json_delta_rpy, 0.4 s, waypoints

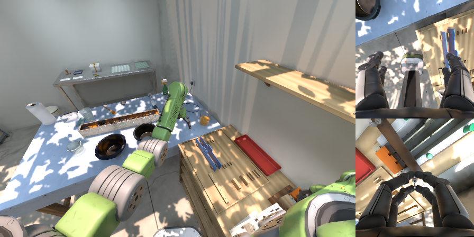R 207 -596 182, 0 0 -100, -97 23 0, 0, tips 19 -7 146, 18 7 146, -18 7 146, -18 -7 146. L 635 -38 287, 0 0 -100, 0 -100 0, 126, tips 18 74 147, 18 -74 147, -18 -74 147, -18 74 147. Base. Camera 116 -8 838, 73 -4 -68, -6 -100 0

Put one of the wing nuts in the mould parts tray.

{"right": {"position": {"x": 154.2, "y": 43.6, "z": -18.1}, "rotation": {"roll": 0.0, "pitch": -0.4, "yaw": 20.8}, "thumb": {"thumb_x": -0.2, "thumb_y": 9.1, "thumb_z": -4.0}, "index": {"index_x": 0.0, "index_y": -13.2, "index_z": -6.3}, "middle": {"middle_x": 0.0, "middle_y": -12.0, "middle_z": -5.5}, "ring": {"ring_x": 0.0, "ring_y": 12.2, "ring_z": -5.5}}, "left": {"position": {"x": 0.3, "y": -0.1, "z": -0.2}, "rotation": {"roll": -0.1, "pitch": 0.0, "yaw": 0.0}}}
